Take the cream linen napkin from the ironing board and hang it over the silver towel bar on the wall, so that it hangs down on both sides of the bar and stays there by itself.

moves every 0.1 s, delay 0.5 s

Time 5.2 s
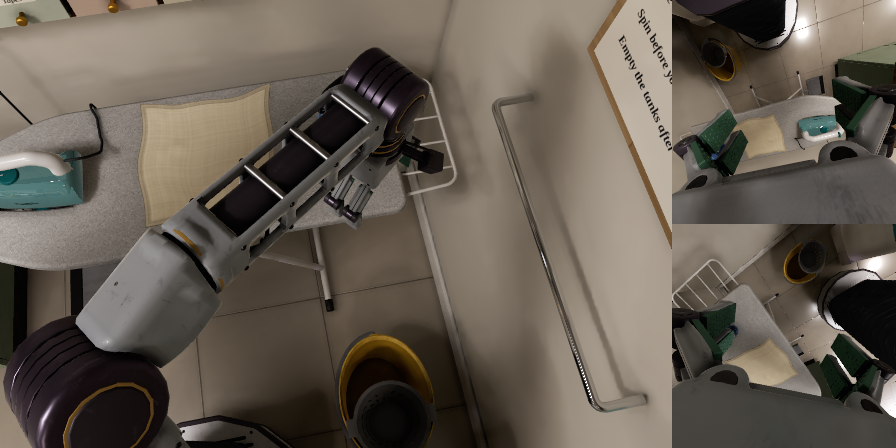C568 R510684341500600499438499421112e447618262 L377663300500600500402500482112e300629238

R476530519500481501500
R477530519500481501500
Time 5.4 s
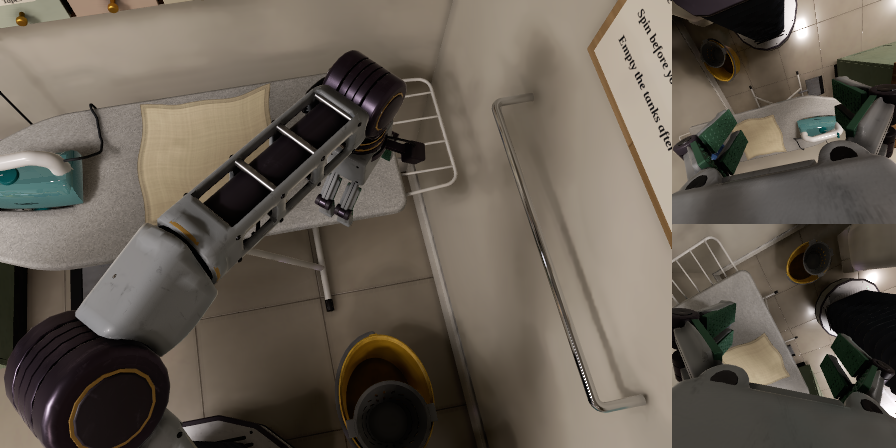C568 R504692346500600499453499412112e447620264 L375663299500600500402500482112e299630238

R477531519501480500500
R477530520501481500500
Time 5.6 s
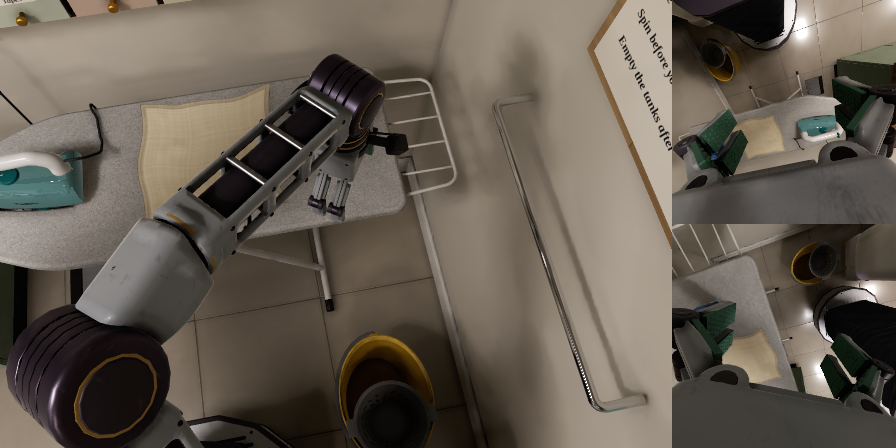C568 R499699351500600499466499406112e446621266 L376663300499600500402499482112e300630238

R476530519501481500500
R476530519501481500500
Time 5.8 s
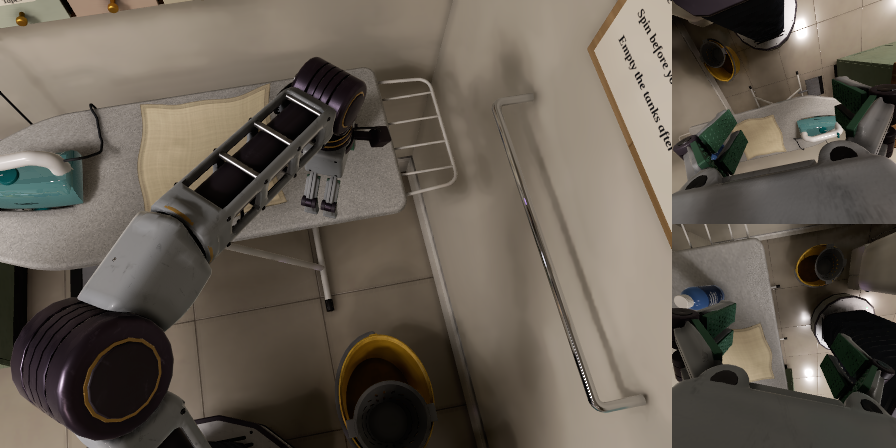C568 R494706355500600499480499402112e446623269 L376663300499600500402499482112e300630238

R476530519501481500500e496522520
R477530519501481500500e492526521
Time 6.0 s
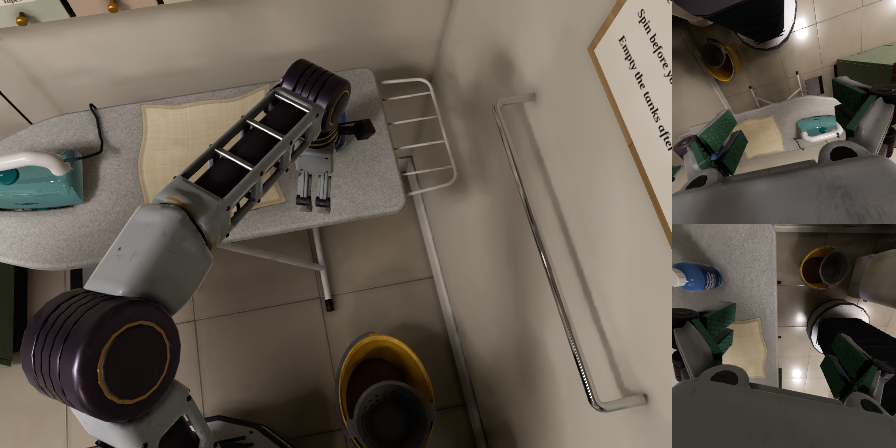C568 R490711358500600498490498401112e447625272 L376663300499600500402499482112e300630238

R477531519501481500500e490529521
R477530519501481500500e492529520
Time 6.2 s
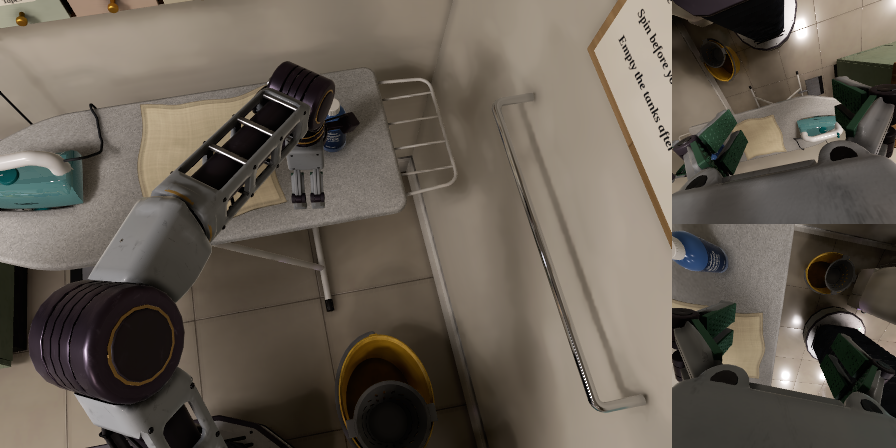C568 R484719364500600499508499400112e446628275 L376663300499600500402499482112e300630238

R477529519501481500500e494529519
R478528518501482500500e495529518
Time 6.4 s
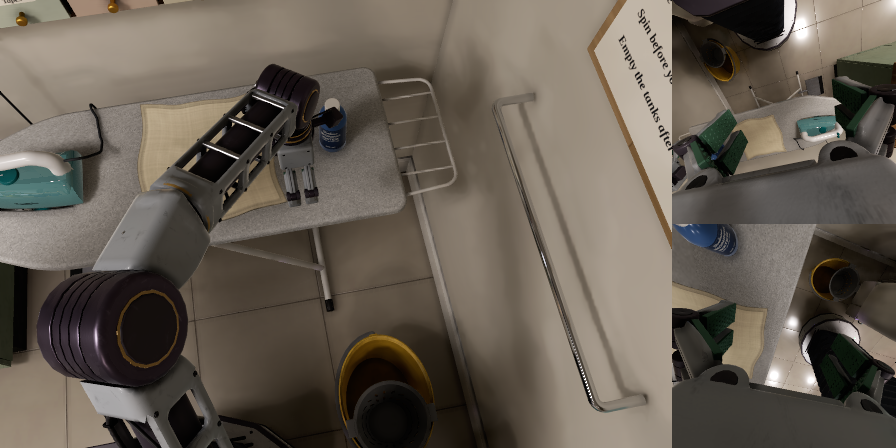C568 R480725367500600499519499402112e446631279 L376663300499600500402499482112e300630238

R481525516501484500500e497528517 L500498498
R484521513501486500500e499524514
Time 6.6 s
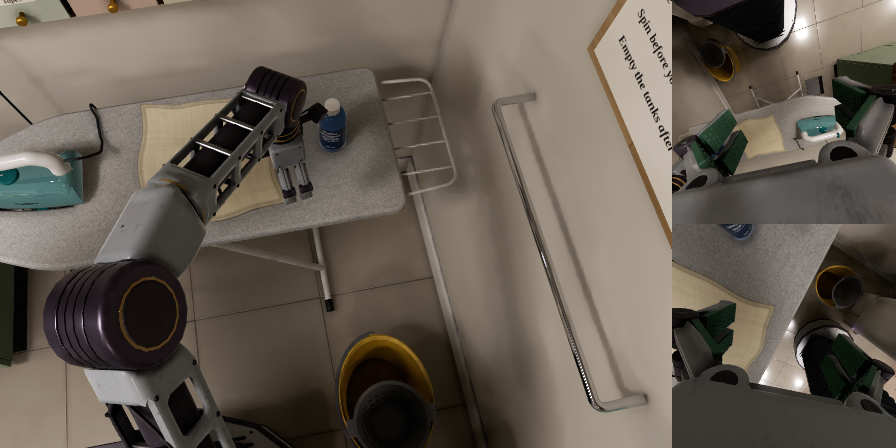C568 R474733372500600499536499407112e444636282 L376663300499600500402499482112e300630238

R488515510501490500500e501519511
R492510507500493500500e501516509
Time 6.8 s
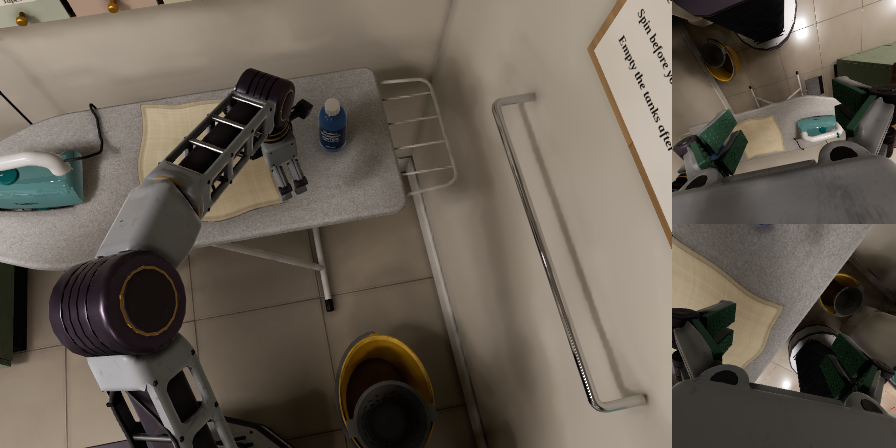C568 R469740376500600499548499412112e442641286 L375663300499600500402499482112e300630238

R495505503500496501500e501512507
R498501500501498501500e501507504
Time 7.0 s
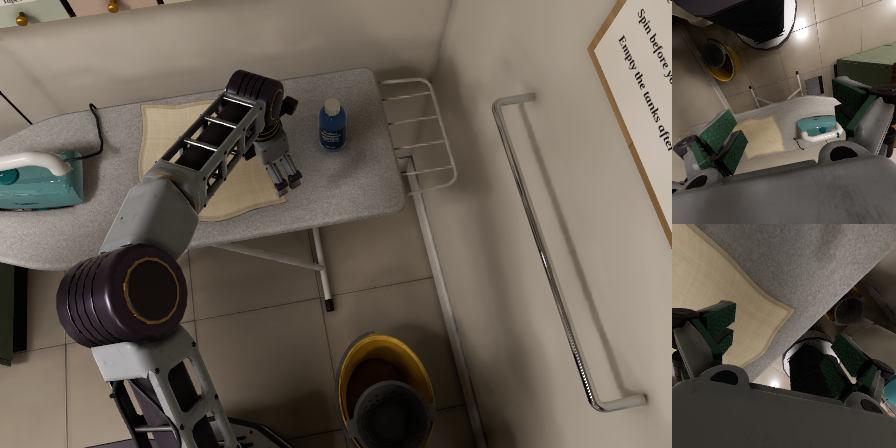C568 R465746380500600499559499420112e441647289 L375663300499600500402499482112e300630238

R500499499e502504502
hold
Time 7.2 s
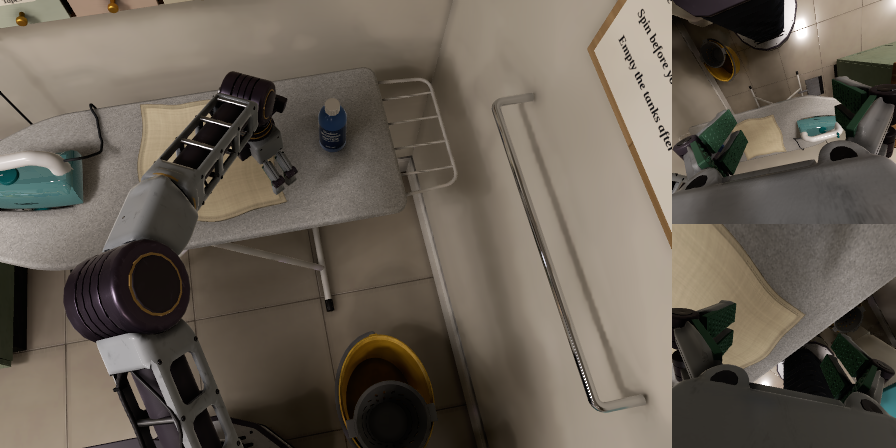C568 R461751383501600499567499426112e441652292 L375663300499600500402499482112e300630238

hold
hold
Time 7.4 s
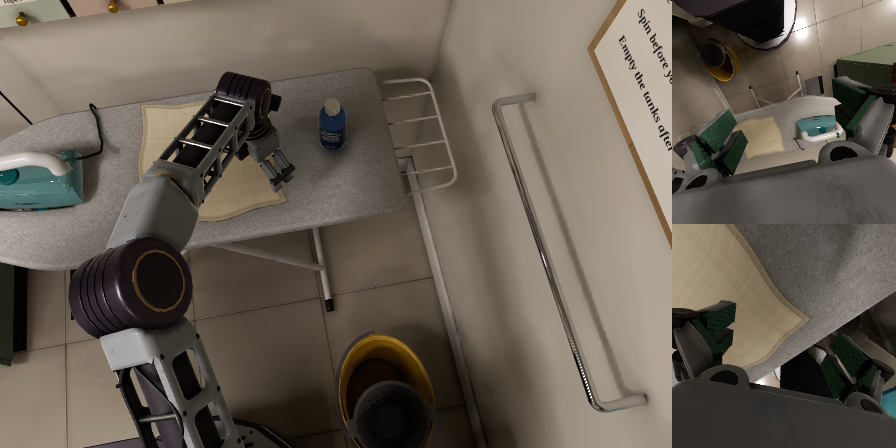C568 R460753385501600499570499429112e441654293 L375663299499600500402499482112e300630238

hold
R501497498 L500498498
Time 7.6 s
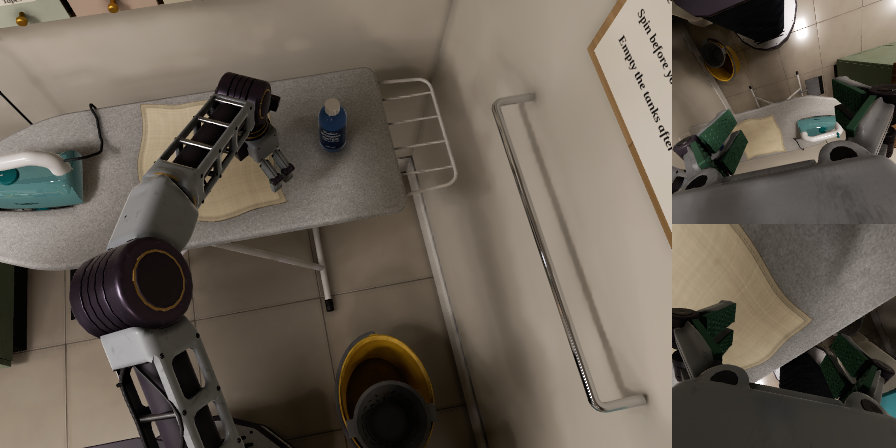C568 R460753385500600499571500429112e440655294 L375663300499600500402499482112e299630238

hold
R500497498
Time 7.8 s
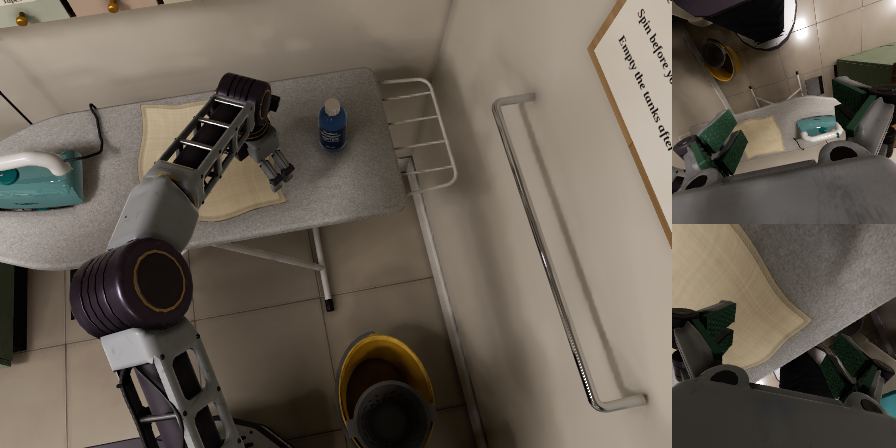C568 R460753385500600500571500429112e440655294 L375663299499600500402499482112e300630238

L501498498
hold
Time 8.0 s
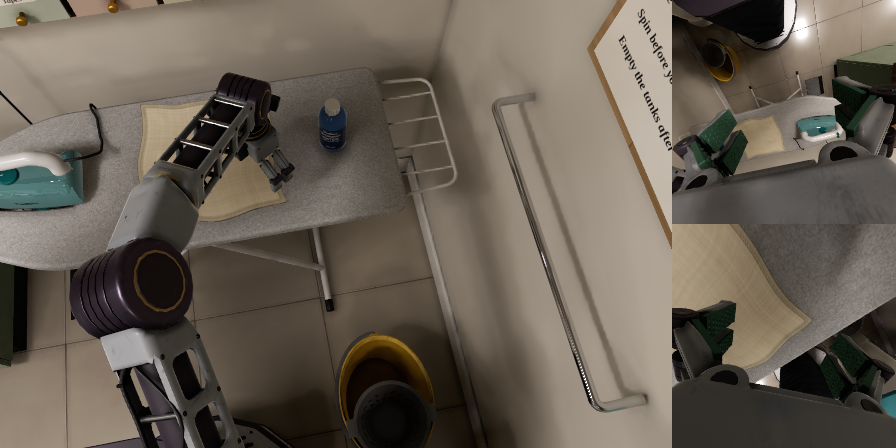C568 R460753385500600500571500429112e440655294 L375663299499600500402499482112e300630238

R500502498500500500475
R501514497
